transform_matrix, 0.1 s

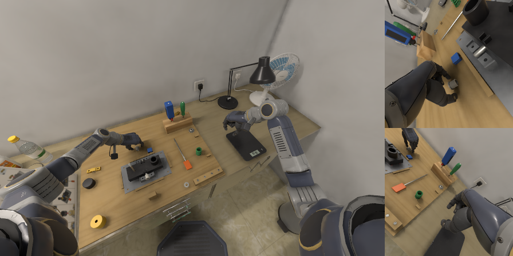R 524 -200 234, -1 1 -100, 76 65 0, 19, tips 15 23 125, 15 71 126, 6 43 74, -10 40 66, -21 39 59. L 579 325 29, 19 9 -98, -42 91 1, 27, tips 15 -18 125, 16 -76 126, 6 -44 74, -10 -41 66, -22 -39 59. Base. Head -2 50. Camera 111 -2 758, 64 -2 -77, -3 -100 0
right matrix: -0.645 0.764 -0.012 0.524 0.764 0.645 0.010 -0.200 0.016 -0.003 -1.000 0.234; gripper: 0.019; thumb: 0.015 0.023 0.125; index: 0.015 0.071 0.126; middle: 0.006 0.043 0.074; ring: -0.010 0.040 0.066; little: -0.021 0.039 0.059
left matrix: -0.890 -0.416 0.186 0.579 -0.406 0.909 0.092 0.325 -0.207 0.006 -0.978 0.029; gripper: 0.027; thumb: 0.015 -0.018 0.125; index: 0.016 -0.076 0.126; middle: 0.006 -0.044 0.074; ring: -0.010 -0.041 0.066; little: -0.022 -0.039 0.059
base: 0.000 0.000 0.000
head: -0.033 0.871

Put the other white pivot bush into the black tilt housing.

right matrix: -0.645 0.764 -0.012 0.524 0.764 0.645 0.011 -0.200 0.016 -0.003 -1.000 0.234
left matrix: -0.890 -0.415 0.186 0.579 -0.405 0.910 0.092 0.324 -0.208 0.006 -0.978 0.029
head: -0.032 0.871
